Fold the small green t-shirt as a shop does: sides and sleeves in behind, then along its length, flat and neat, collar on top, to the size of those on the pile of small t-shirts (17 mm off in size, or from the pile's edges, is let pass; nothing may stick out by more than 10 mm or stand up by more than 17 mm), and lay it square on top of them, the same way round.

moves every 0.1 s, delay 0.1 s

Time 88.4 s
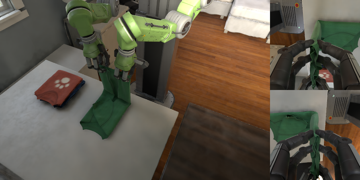C550 R462636395516599500545492589000t518492644i518507645m482509645r482493644e467597467 L489636381491599513454508411000t518508645i518492645m482490646r482507644e546599425

R495511491501500500500 L495511491501500499500
R496511491 L495511491
R496512492501500499500 L496512492501500500500
R496512492 L497512493
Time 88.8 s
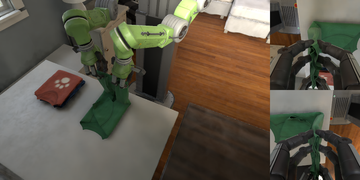C550 R460641390517599502545491589000t518492644i518507645m482509645r482493644e466599462 L486641377492599515454510412000t518508645i518492645m482490646r482507644e543601421

R497512493 L497512493501499500500
R497511494500500500500 L497511493
R497511495501500500500 L497511494500500499500
R497511496 L497511496
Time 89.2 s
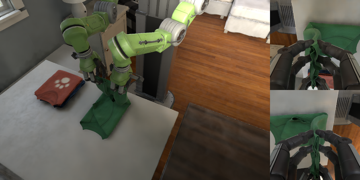C550 R458646387518598504545489589000t518492644i518507645m482509645r482493644e465601459 L485646373492598516455511411000t518508645i518492645m482490646r482507644e540604419

R498510496 L498510496501500500500
R498509497500501500500 L499509497
R499505498 L500505498
L500501500
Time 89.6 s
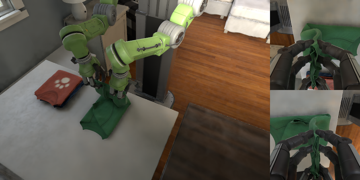C550 R457650385518598504545488588000t518492644i518507645m482509645r482493644e464603456 L484651372493598518455513412000t518508645i518492645m482490646r482507644e539605417

R501499501500500500500
R501499501
hold
hold
hold
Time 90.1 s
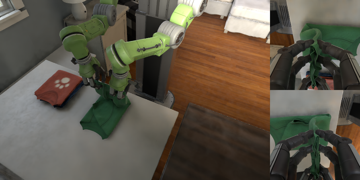C550 R457650385518598505545488588000t518492644i518507645m482509645r482493644e464603456 L484650372493598517455512412000t518508645i518492645m482490646r482507644e539606417

hold
R500499501
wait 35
R499501498 L499501498
R497502495 L497502495
R496504493 L496504492
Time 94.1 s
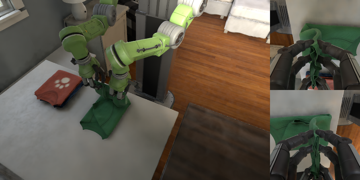C550 R457651384518598504545488588000t518492644i518507645m482509645r482493644e464603456 L483651371493598517455512412000t518508645i518492645m482490646r482507644e539606416

R496504491 L496504491
R496504490 L496505491
R495505490500500500500 L495505490500500499500
R494506490 L494506490
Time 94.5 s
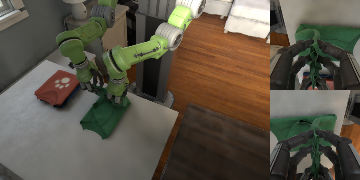C550 R455653380518598505545487588000t518492644i518507645m482509645r482493644e462603452 L481653367493598518455513412000t518508645i518492645m482490646r482507644e536606413

R494506489500500500500 L494506489
R494507488 L494507488
R494508488 L494508487500500500500
R494509488500500500500 L494508488
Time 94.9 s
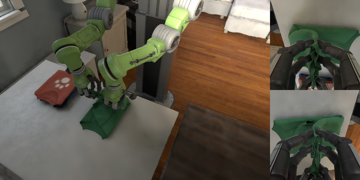C550 R452656375518598506545486588000t518492644i518507645m482509645r482493644e461602446 L478656361494598518455514412000t518508645i518492645m482490646r482507644e533605409

R494509488 L494508488
R493509487501500499500 L493509488501500500500
R493509487 L493510487502500500500
R493510487501500499500 L494510487502500499500
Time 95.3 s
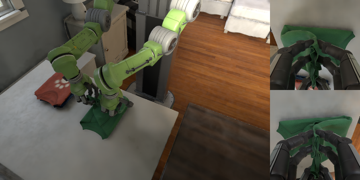C550 R449660369520598507545484588000t518492644i518507645m482509645r482493644e458601440 L475660356495598520455515412000t518508645i518492645m482490646r482507644e529604404

R494511488502500499500 L494510488
R494510489 L494510488501500499500
R494510490501500500500 L495510489501500499500
R495510491501500499500 L495510490501500500500
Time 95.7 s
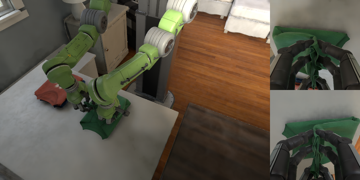C550 R446665364521597510544481588000t518492644i518507645m482509645r482493644e455598432 L473665350497597523455519413000t518508645i518492645m482490646r482507644e525601397

R496509490501500499500 L496510491501500500500
R496509491501500500500 L496510491501500499500
R496509493501500500500 L496509493501500499500
R496509494 L497508494
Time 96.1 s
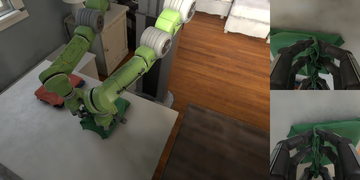C550 R444670359522597513544479588000t518492644i518507645m482509645r482493644e453594425 L471670346498597525455522413000t518508645i518492645m482490646r482507644e521597391

R497508495500501500500 L498508495
R498507496 L498507496501500500500
R498506497500500500500 L498505497
L499502498
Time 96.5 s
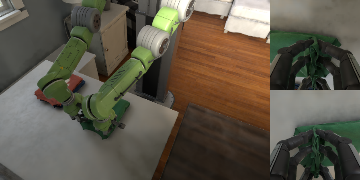C550 R443674357522597513544478587000t518492644i518507645m482509645r482493644e451590420 L469674344498596527455523414000t518508645i518492645m482490646r482507644e517593387

R500500501500500500500
hold
hold
R501498502
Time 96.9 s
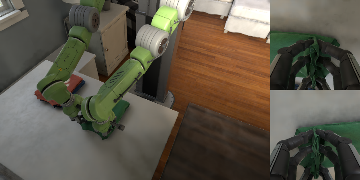C550 R443674356523596514544477587000t518492644i518507645m482509645r482493644e450588418 L469674343498596526455523414000t518508645i518492645m482490646r482507644e516592385

hold
L502499502
L502499503
hold
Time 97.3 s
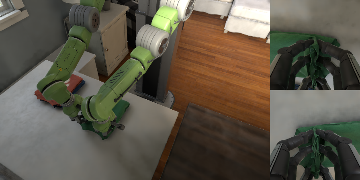C550 R443674356523596514544478587000t518492644i518507645m482509645r482493644e450588418 L469674343498596526455523414000t518508645i518492645m482490646r482507644e516592385

hold
hold
hold
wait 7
R501499503499500500500 L500499500499499501500
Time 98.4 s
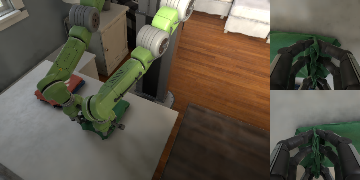C550 R443674356523596513544478587000t518492644i518507645m482509645r482493644e450588418 L469674344498596526455523414000t518508645i518492645m482490646r482507644e517592386

R501500503498500501500 L500499499498499502500
R500501503497501502500 L501500500497500502500
R500500501496501502500t500519489m500469481r500528483 L501501501496500502500
R500500500495500503500t500514493i500478488m500476487r500521489 L500500499494500503500t500485492i500523487m500525486r500479489
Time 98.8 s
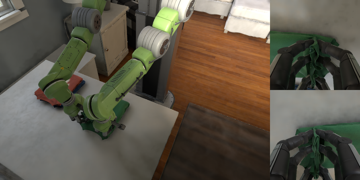C550 R442675356521597510545481587000t518492644i518507645m482509645r482493644e451591421 L469675343496597523455519413000t518508645i518492645m482490646r482507644e518594387

R499499498494500503500t500502499i500494497m500492496r500505498 L499499497494500503500t500497498i500507497m500509496r500495498
R498499497494500503500t500492502i500508502m500506501r500492502 L499499497494500503500t500508501i500493501m500495500r500509502
R498499496494500503500r500492502 L498499496494500503500t500507502i500494502m500496501r500508503
R498499496494500503500t501487502i500515502m500513501r500485502 L498500496494500503500t500513502i500487502m500489501r500514503
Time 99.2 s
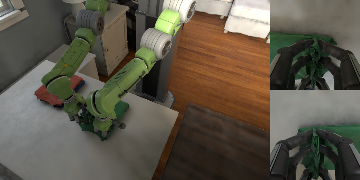C550 R441675355517599502545490589005t518488645i518510645m482511646r482490645e453596426 L468675341492599515455509411005t518511645i518490645m482488646r482510645e521599391

R498498496495500503500t501496501i500507501m500505501r500493502 L497498496495500503500t500505501i500494501m500494501r500507502
R498498495495500502500t500494500i500508500m500507500r500492500 L498498496496500502500t500507500i500492500m500492500r500508500
R498498495496500502500t500494500i500507500m500507500r500493500 L498498496496500502500t500507500i500492500m500492500r500507500
R497498496496500502500 L498498496495500502500
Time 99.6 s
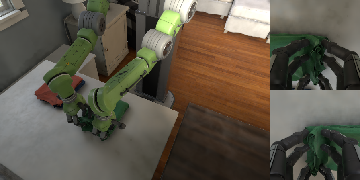C550 R440675352513599495546498589025t519480647i518521647m482520647r482480647e454599428 L467675339488599508455502411024t518521647i518480647m482480647r482521647e522601393

R498497496495500502500 L498497496495500502500r500504500
R498497497495500503500 L498496496496500503500
R498496497496500502500 L498496496496500503500
R498494496 L498494496
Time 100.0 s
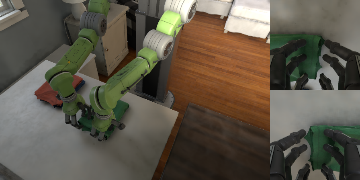C550 R439674350510599489545505589035t519474647i518526647m482526647r482474647e455601431 L466674336485599502455495411036t518526647i518474647m482474647r482525647e523603395

R498493496499500501500 L498494496
R499492497 L499492497
R499490499 L500490499
R500492501
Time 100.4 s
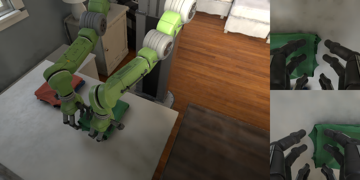C550 R438671348509599487545507589035t519474647i518526647m482526647r482474647e455600430 L465671334484599500455493411036t518526647i518474647m482474647r482526647e523602395

hold
hold
hold
hold
hold
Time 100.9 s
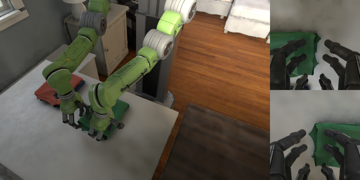C550 R438670348509599487545507589035t519474647i518526647m482526647r482474647e455600430 L465670334484599500455493411036t518526647i518474647m482474647r482526647e523602395

L500499501
L500499500
hold
hold
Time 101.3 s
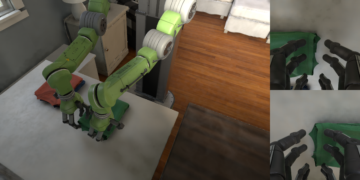C550 R438670348509599487545507589035t519474647i518526647m482526647r482474647e455600430 L465670334484599500455493411036t518526647i518474647m482474647r482526647e523602395

hold
R503497505 L503497506500500499500
R506495511501500500500t500501500i500499500m500499500r500501500 L505494512
R508494515502500501500t500504499i500494499m500494499r500506499 L507493516500500498500
R509493517502500501500t500501500i500498500m500498500r500502500 L509493518500500497500t500497500i500503500m500503500r500497500
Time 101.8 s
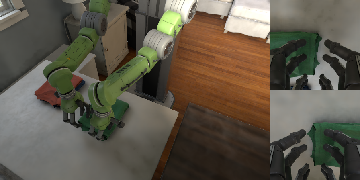C550 R439669350509599488545507589035t519475647i518526647m482526647r482474647e455601432 L465669336485599500455493411036t518526647i518474647m482474647r482526647e524603396

R511493519502500501500 L509493520t500495498i500506498m500506498r500494498
R511494521503500501500t500502500i500499500m500499500r500501500 L510493521501500497500t500497500i500503500m500502500r500498500
R512495522503500501500t500503499i500495499m500495499r500505499 L511495523501499497500m500501500
R513497523503500501500t500502500i500498500m500499500r500502500 L512497524501500497500t500499501i500501501m500501501r500499501
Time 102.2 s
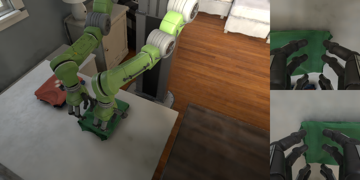C550 R443666358507599491545505589031t519476647i518523647m482523646r482477646e459605439 L469666344488599500455495411028t518522646i518478646m482478646r482522646e527607403

R513499524503500501500t500504499i500494498m500494498r500506498 L512499525501500497500t500497499i500504499m500504499r500496499
R513500524502500501500t500501501i500500501m500499501r500500501 L512500525500500497500t500492497i500511496m500511497r500488496
R513500525502500501500t500502499i500496499m500497499r500503499 L513500526t500499500i500501500m500501500r500499500
R513500525502500501500t500506498i500490497m500491497r500510497 L513500525501500498500t500499501i500500501m500500501r500500501
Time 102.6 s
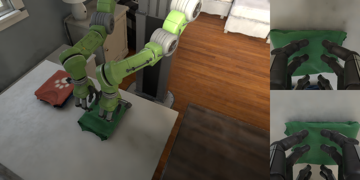C550 R448666368506600494546503589022t519480646i518519646m482519645r482482645e462608447 L474666354492600500455497411022t518520646i518481646m482481646r482519646e532610410

R512500523502500501500t500501500i500499500m500499500r500501500 L512501524501500498500t500501501i500500501m500500501r500501501
R511501522502500501500t500506499i500492498m500492498r500507498 L511501522501500498500t500493498i500510497m500510497r500490497
R510501519502500500500t500498502i500505503m500504503r500495503 L510501520501500498500t500498500i500502500m500502500r500498500
R510502518502500500500t500502500i500497500m500497500r500503500 L509501519501500498500t500500501i500498501m500498501r500502501
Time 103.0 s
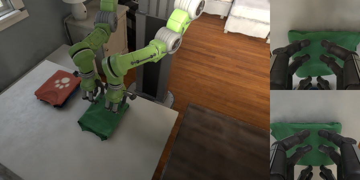C550 R453666377504600496546502589015t519483645i518514645m482515645r482486645e465611455 L479666364494600501455498411017t518518646i518484646m482484646r482516646e538613417

R508501516t500497501i500505502m500505502r500495502 L508502516500500498500m500495502
R507501514501500501500 L507501513
Ri500504501 L505500508
R502500503
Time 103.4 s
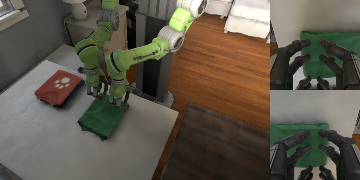C550 R457667384503600497546501589017t519483646i518516646m482516646r482484646e467613461 L483667371497600501455499411018t518517647i518483646m482483646r482517646e541614422

hold
L500500500
hold
hold
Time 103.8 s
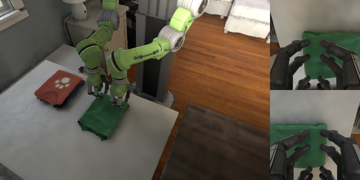C550 R457667385503600498546500589019t519482646i518518647m482518646r482482646e467613462 L483667371497600501455500411019t518517647i518483646m482482646r482518646e542615422

R501504501 L501504502
R501509502501499499500 L501510502500501500500
R501512502 L501513502
R501513501 L500513501
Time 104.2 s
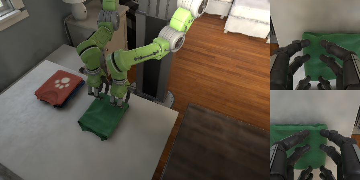C550 R457669385503600499545500589019t519482646i518518647m482518646r482482646e467613462 L483669372497600501455500411019t518517647i518483646m482482646r482518646e542615423

R500513501 L500513501
R500512501 L500511501500500500500
R500509501 L501509501
R501508501 L501508501
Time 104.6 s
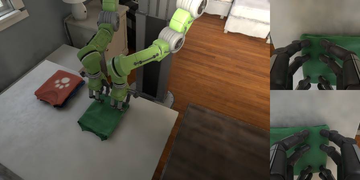C550 R457674385504600499545499589019t519482646i518518647m482518646r482482646e467614462 L483674372497600502454500411019t518517647i518483646m482482646r482518646e542616423

R501506501 L501507500
R500505501 L501505500
R500504501 L500503500
R500503501 L500503501
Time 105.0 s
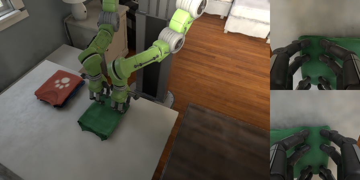C550 R457677385504600499545499589019t519482646i518518647m482518646r482482646e467615462 L483677372497600502454500411019t518517647i518483646m482482646r482518646e542617423

R500502501 Lt501501499i500499500
R500502501i500501500
Rt500500501 L501502501
Rm500501500 Lm500499501
Lt500501501r500501501
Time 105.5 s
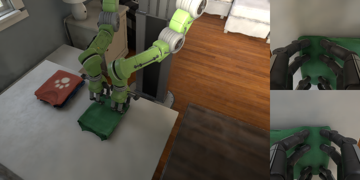C550 R457678385504600499545499589019t519482646i518517646m482518646r482482646e467615462 L483678372497600501454500411019t519518646i518482646m482483646r482517646e542617423

Rt500499500 Li500499501
Ri500502501r500499501
hold
L501501501m500498500r500502500
R500498501 L500497501
R500493501 L500493501t499501500
R500490500500501501500 L500490500t499501501
